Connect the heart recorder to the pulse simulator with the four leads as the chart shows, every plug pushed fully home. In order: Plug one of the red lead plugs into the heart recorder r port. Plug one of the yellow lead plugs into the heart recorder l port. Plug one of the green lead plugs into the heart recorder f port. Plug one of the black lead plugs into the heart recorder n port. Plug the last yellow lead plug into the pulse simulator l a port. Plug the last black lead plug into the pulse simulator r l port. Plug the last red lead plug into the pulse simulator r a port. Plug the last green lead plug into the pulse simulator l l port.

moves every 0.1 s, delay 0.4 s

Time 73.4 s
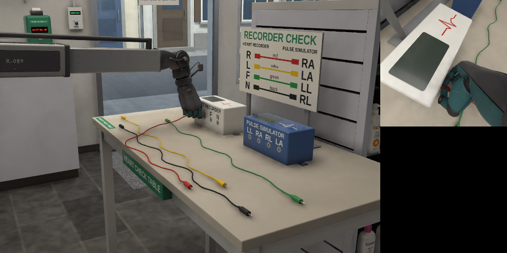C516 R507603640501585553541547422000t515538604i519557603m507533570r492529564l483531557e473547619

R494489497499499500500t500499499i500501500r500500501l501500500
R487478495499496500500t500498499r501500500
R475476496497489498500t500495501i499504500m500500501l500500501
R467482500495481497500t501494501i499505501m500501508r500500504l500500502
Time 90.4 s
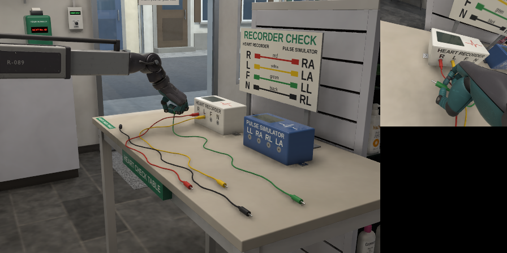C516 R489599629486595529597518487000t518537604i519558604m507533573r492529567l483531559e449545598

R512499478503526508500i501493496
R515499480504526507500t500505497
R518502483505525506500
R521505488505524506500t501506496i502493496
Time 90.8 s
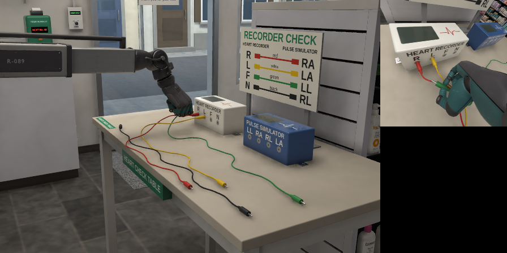C516 R493599621487592536586529457000t518537604i519558604m507533570r492529565l483531557e453544596

R525509496505522505500t501507496i502492496
R527512504504518504500
R524511507502512503500
R518508507501506501500
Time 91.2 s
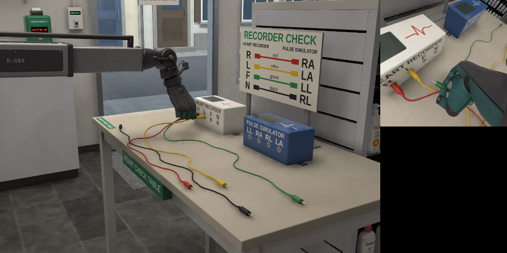C516 R500599612495588548558542430000t518537604i519558604m507533570r493529564l483531557e463543592

R510505505501502500500
Rt500506496i500494496
Rt500503497i499496497
Rt500503498m500500502r499501500l500500502
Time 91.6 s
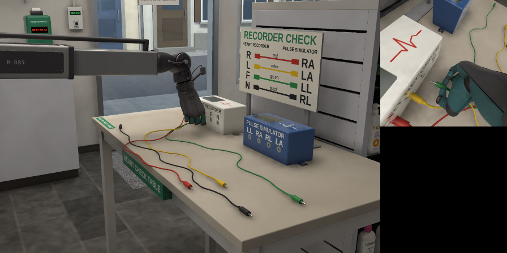C516 R510603614500586552542547422000t518536604i520557604m507533570r493529564l483531557e472546595

Ri500496498m500500503r499501501l500500503
Rm500500504l501500504
Rm500500503r500500501
hold
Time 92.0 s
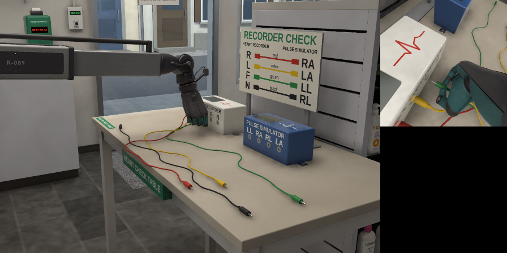C516 R511604615501585552541547422000t518537604i519558604m507533570r493529564l483531557e475547596

hold
hold
R504499501
R508499502t500502498m500501502r499500500l500501502
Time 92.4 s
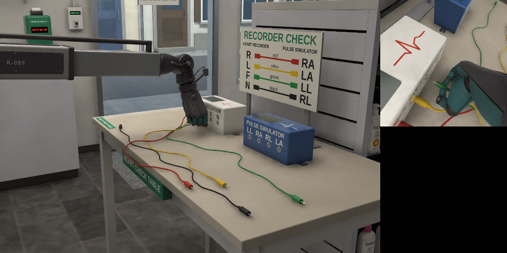C516 R511604615501585552541547422000t518536604i519558604m507533574r492530567l483531560e475547596

R508499502
R506499502r499500500l500500502
R504499502m500500501l501500502
R504500501m500500501
hold
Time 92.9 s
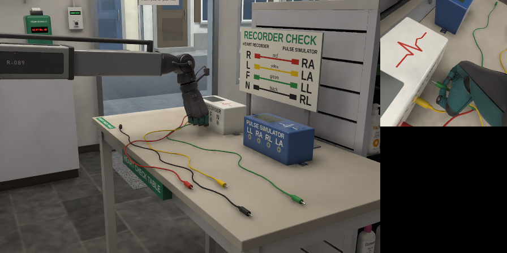C516 R513604616501585552541547422000t518536604i519558604m507533575r492530568l483531560e476547596

hold
hold
R500499500t501504497i502493496m500500501r501500500
R500499501t501508496i502490494m500500499r500500498l501500500
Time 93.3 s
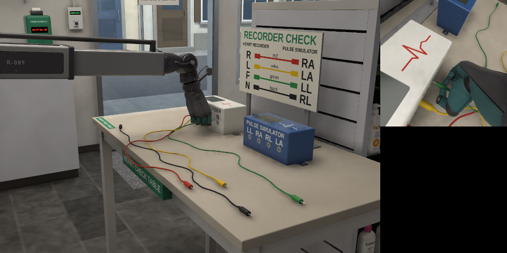C516 R515604617501585552541547422000t518536604i519558604m507533577r492530569l483531562e478547597

R501499501t501510495i502489493m500499497r500500496l501500498
R503500501m500499496l501500497
R504500501t501510494m500499496r500500496
R505499502t502512493i501489493m500500497r500500496l501500498
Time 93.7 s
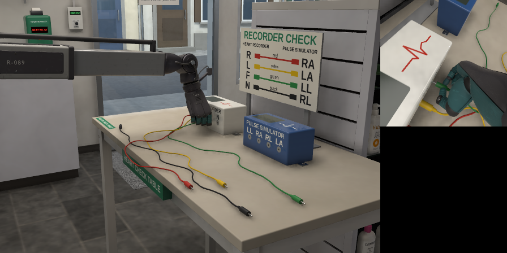C516 R514604617501585552541547422000t518536604i519558604m507533577r492530570l483531562e478547597

R505499503t502515491i500487492m500500497
R505499503t502517489i502486490
R506500503t503518487i503484489
R506500503t504520485i504483487
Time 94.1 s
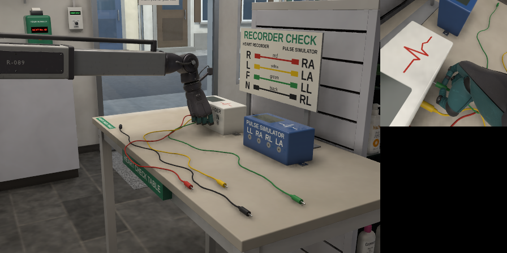C516 R516604617501585552541547422000t518537604i520556603m507532572r492529566l483531558e479547598

R506500504t505521484i504482486r499500498
R507500505
R507500504
R506500503
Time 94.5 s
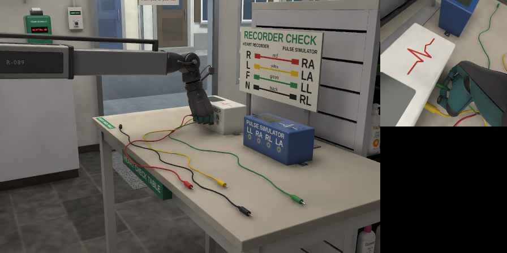C516 R517603618501585552541547422000t516537604i520556603m507532570r492529564l483530557e480546599

R506500503
Rt504520485
R506500503500500500500
hold
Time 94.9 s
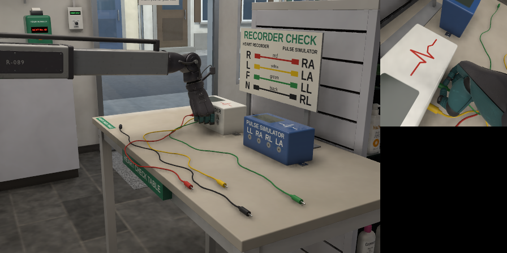C516 R517603618501585552541547422000t516537604i519556603m507532570r492529564l483530557e481547599

R505500503t504516490i504485490r500500499l500501500
R502500502t501506497i501495497l501500500
R499500500t501500500i500501500r500500501l501500500
R499501500t500499500r500500501l500499500
R498499499t500499499r499500500
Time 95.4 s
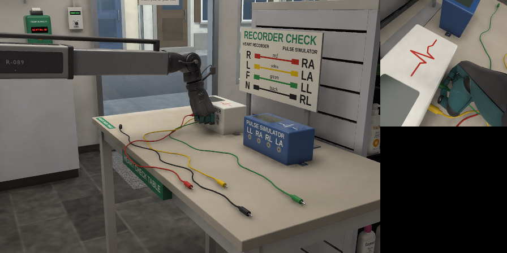C516 R518603618502585552541547422000t515538604i519556603m507532570r492529564l483530557e481547599

R494489496500499500500t500499500i500501500r500500499
R487479493499497500500t500497500i500502500
R474477493497491498500t501493500i499507501m500500504r500500503l501501505
R463482495495484497500t501495499i499506501m500500507r499501506
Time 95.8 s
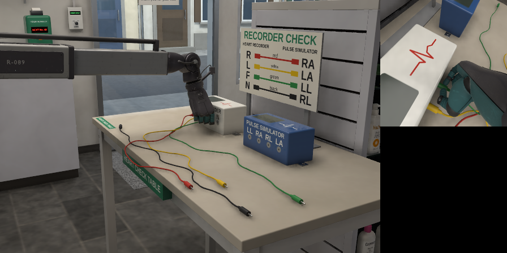C516 R517603618502585552541547422000t516536605i519559604m507532570r492529565l483530557e481546599

R457491499494479495500m500502511l500501509
R455499502493476494500t501500500m499502510l500501505
R455504503493476493500m500501503r500501503
R455504503494476493500m500501503r500501503l500501502
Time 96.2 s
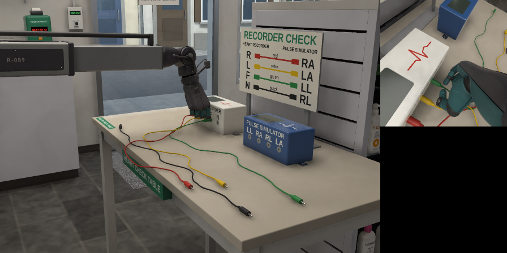C516 R511597617500586551546545424000t516533605i519561604m507532571r492529565l482530557e474541597

R455505504495476492500m500501503r500501503l500501503
R453505505496475492500r500501503
R452505504497475491500m500501503l500501502
R451504503498476491500m500501502r500500502l500501502
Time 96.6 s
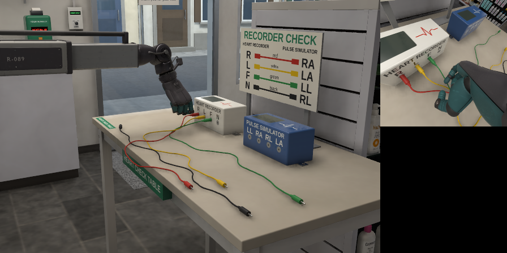C516 R492595617492591540572533439004t517530604i518565605m506534582r491530572l482531564e453540596

R449506502499476491500m500502501r500500502l500500504
R448508503499476491500m500501501
R450509503500478492500l500500501
R455509503501481494500l501500501
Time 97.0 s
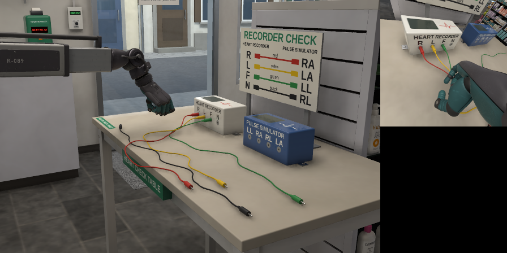C516 R470598620492595530594517472005t517530604i518565605m507535586r492532576l482532567e425544592

R464508502501486496500
R475507501501491497500
R488504500501495499500
hold
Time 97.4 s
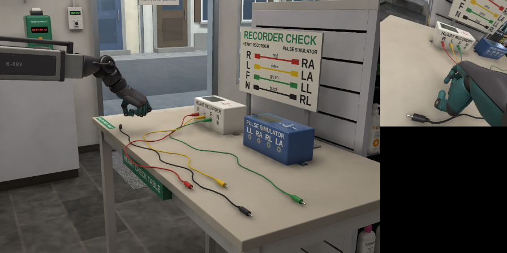C516 R448601622495597525600504504005t517530604i518565605m507536587r492532578l482532570e405549585

hold
hold
hold
hold
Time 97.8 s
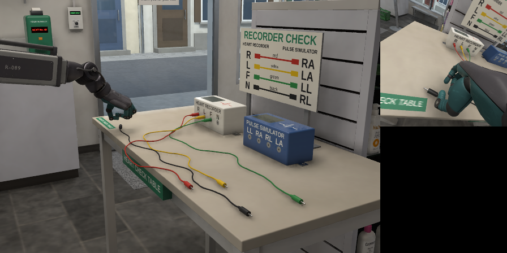C516 R439603623496597526599500516005t517530604i518565605m507536587r492532578l482532570e398551583

hold
R502501499
hold
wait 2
R499506501
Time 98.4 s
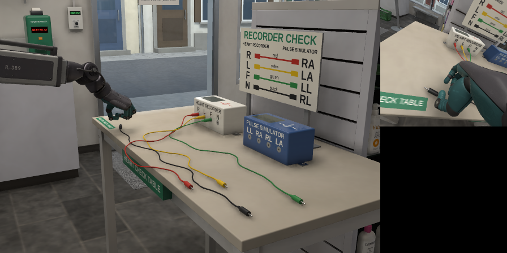C516 R439603623496596526599500516005t517530604i518565605m507536587r492532578l482532570e399551583

R497512503
R496515504
R497515504
R498514503499500500500
R499511503t500502500i500499500
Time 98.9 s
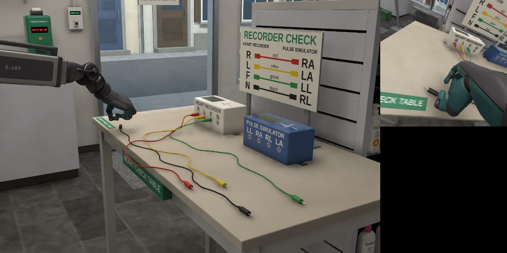C516 R439604623496596526599500516005t517530604i518565605m507536587r492532578l482532570e399552583

R501508502t500505500i500496500
R501506500
Ri501495500
R501502499i501495499
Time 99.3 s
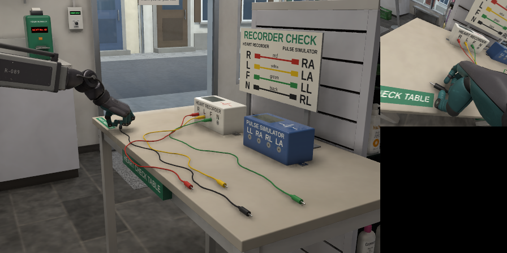C516 R437611625496597526599500516005t517530604i518565605m507536587r492532578l482532570e398557585

Rt500501500i501495499
Rt500498499i500499499
Rt500501498i500498498m500499498r500499497l500500498
Rt500504498i501496497m500498496r500499496l501499496
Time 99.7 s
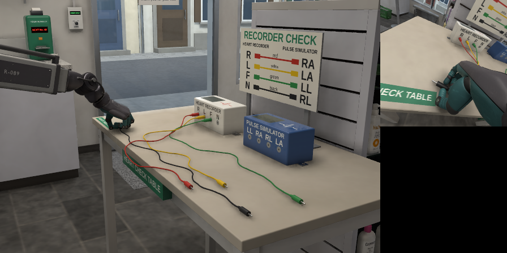C516 R437613625496597525599500516000t518535604i518561604m507536587r492532578l482532570e398559585

R501497500i501495498m500498496r500499496l502499496
R501492500t500506499i501494498m500498496r500499496l502500496
R504485499t500504499m500498496r500499496l502500496
R509479499t500502499i501496498m500498496r500499496l501499496
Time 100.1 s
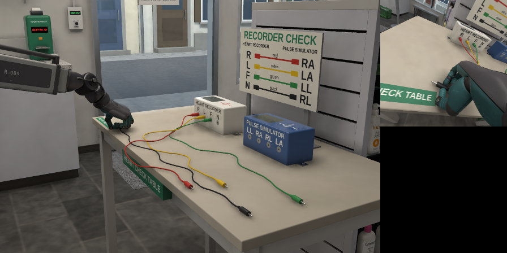C516 R437613625496597525599500516000t518534603i519559603m507536586r492532578l482532570e398559585

R514477498i500497499m500499496r500499496l501499496
R515479498r500499496l500500498
R511487499i500497498m500500498r500500496
Rm500501498l500501501
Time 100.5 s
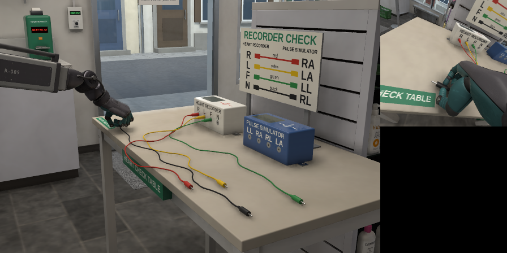C516 R437610625496597525599500516000t518536604i519558604m507533581r492530573l483531564e398556585

hold
R501500499
R502499499500501500500
R511498500500505501500
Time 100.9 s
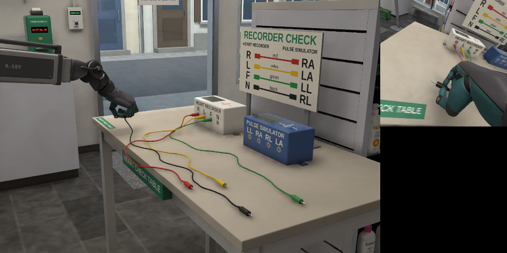C516 R442602624495597525599501516000t518536604i519559604m507532577r492529569l483531560e402550585

R523496502500510503500
R536495503500515506500
R545494503500518508500
R551492502500521509500
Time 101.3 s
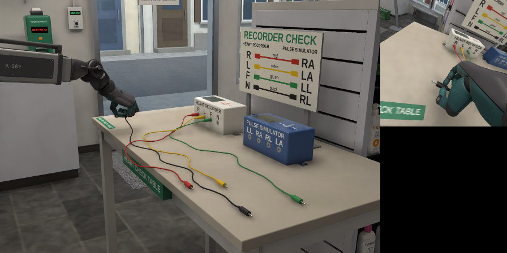C516 R443601624496597525599500515000t518536604i519559604m507533576r492529568l483531561e402550585

R553492499501524509500i501496498
R552493493501525509500t500503498i501495498m500500498r500500497l501500500
R550495487502524509500t500504497i501494497m500500497r500500496l501500499
R547497481503524508500m500499496l501500498
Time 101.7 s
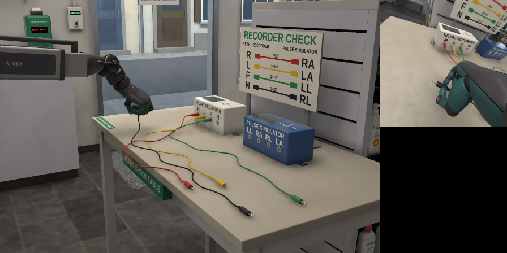C516 R458599625493596527599510492000t518536604i519559604m507533576r492529568l483531561e414547591

R545499475504525508500t500505496i501494496m500499497r500500496l500500498
R543502467505525508500i501493496m500500497
R542505463505524507500t500505497m500500498
R543507464506524506500l501500500
